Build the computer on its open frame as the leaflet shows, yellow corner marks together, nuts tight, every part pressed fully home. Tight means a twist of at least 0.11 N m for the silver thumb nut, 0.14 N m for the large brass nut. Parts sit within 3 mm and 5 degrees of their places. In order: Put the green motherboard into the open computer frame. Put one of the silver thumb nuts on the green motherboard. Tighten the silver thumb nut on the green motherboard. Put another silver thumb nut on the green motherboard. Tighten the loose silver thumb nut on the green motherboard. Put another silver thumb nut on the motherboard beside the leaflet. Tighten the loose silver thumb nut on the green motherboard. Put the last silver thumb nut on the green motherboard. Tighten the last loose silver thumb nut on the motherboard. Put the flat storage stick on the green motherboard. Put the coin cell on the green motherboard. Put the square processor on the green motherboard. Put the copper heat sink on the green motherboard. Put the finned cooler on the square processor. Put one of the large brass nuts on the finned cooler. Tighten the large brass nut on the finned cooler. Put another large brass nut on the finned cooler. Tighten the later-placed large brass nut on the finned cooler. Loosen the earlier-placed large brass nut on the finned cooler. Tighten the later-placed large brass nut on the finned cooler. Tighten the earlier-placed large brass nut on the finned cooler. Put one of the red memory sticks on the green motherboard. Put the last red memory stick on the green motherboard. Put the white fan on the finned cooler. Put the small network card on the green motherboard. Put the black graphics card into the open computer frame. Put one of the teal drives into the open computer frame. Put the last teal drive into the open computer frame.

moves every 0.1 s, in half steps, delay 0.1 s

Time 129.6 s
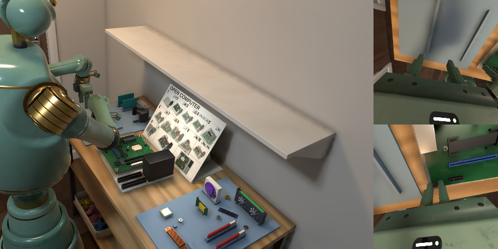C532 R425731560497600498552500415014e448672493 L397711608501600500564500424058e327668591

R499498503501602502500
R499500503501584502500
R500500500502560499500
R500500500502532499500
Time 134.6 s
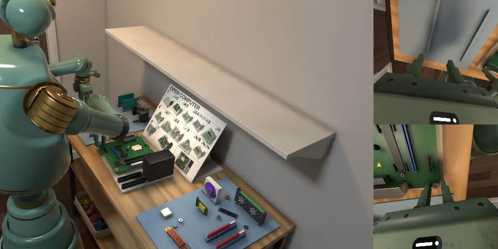C532 R424731561498600503427501432024e456662497 L397711608501600500564500424058e327668591

R500498500500500500476
R500498500
hold
hold
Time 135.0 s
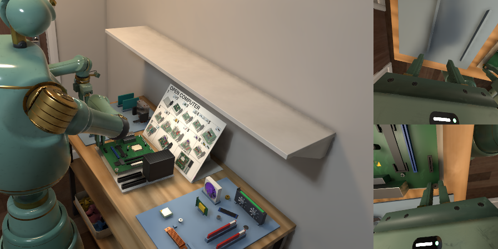C532 R424731561498600503427500432015e456662497 L397711608501600500564500423058e327668591

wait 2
R499500498500504500500
R500500500500524500500
R500500500500546500500
R500500500500574500500e501498502
R500500500500596500500
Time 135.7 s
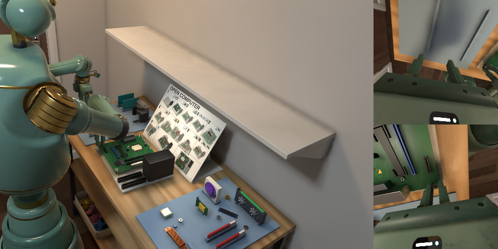C532 R424731561498600503416500446014e456662497 L397711608501600500564500424058e327668591

R499500498500604500500
R499500498500606500500
R499500498500606500500
R497500499500606500500
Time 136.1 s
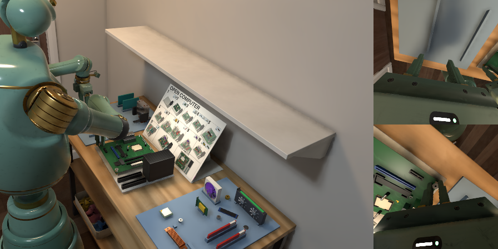C532 R424731562501600504402500520014e456663497 L397711609501600500564500423058e327668591

R497500499500606500500
R497500499501606502500
R497500499501606502500
R497500499500608500500
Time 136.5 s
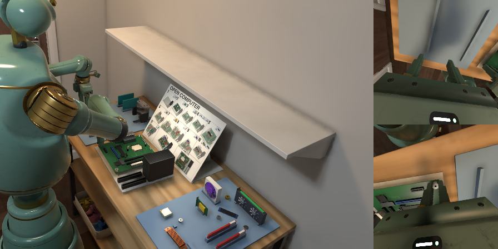C532 R425731562503600502447500585014e455664496 L397711608501600500564500423058e327668591

R497500499500606500500
R497500499501606502500
R497500499501606502500
R497500499501608502500
